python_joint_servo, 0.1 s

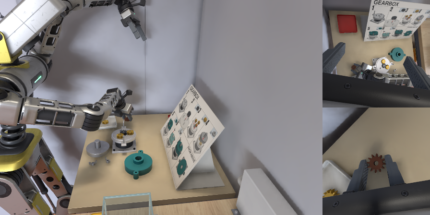R joints 68 -15 -90 64 -125 57 26, 440 244 41, 28 44 -85, 85 -53 0, 32. L joints 154 -16 135 77 63 84 -52, 519 241 474, 45 -36 -81, -32 -92 24, 110. Torso joints 452. Base. Camera 455 -898 655, 13 89 -43, 99 -14 3
right.servo_j([1.186, -0.259, -1.575, 1.113, -2.180, 0.991, 0.450])
right.gripper.move(0.032)
left.servo_j([2.689, -0.280, 2.364, 1.345, 1.105, 1.473, -0.910])
left.gripper.move(0.110)
torso.move(0.452)
base.move(0.000, 0.000, 0.000)

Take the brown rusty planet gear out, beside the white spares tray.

right.servo_j([1.143, -0.294, -1.602, 1.050, -2.244, 0.942, 0.511])
right.gripper.move(0.000)
